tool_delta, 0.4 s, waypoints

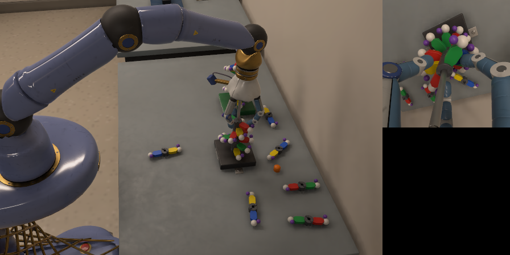R 133 746 813, -6 100 -8, 72 10 69, 46, tips 0 -29 146, 27 16 146, -28 15 146. Base. Camera 1675, 0 69 72, 100 0 0

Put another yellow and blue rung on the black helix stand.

R501501495500500500498t500501500i498499500m502500501 B500500500
